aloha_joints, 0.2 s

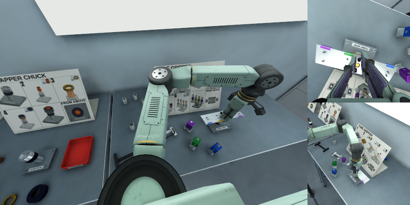R joints 14 98 81 99 81 97 48, 452 -457 94, 0 0 -100, -31 95 0, 13. Torso joints 617. Base. Head -12 48. Camera 233 -17 545, 65 -14 -74, -21 -98 0
[0.238, 1.705, 1.420, 1.729, 1.414, 1.702, 0.836, 0.11, 0.617, 0.000, 0.000, 0.000, -0.211, 0.837]

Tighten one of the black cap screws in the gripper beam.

[0.231, 1.714, 1.429, 1.734, 1.406, 1.685, 0.392, 0.11, 0.618, 0.000, 0.000, 0.000, -0.212, 0.836]
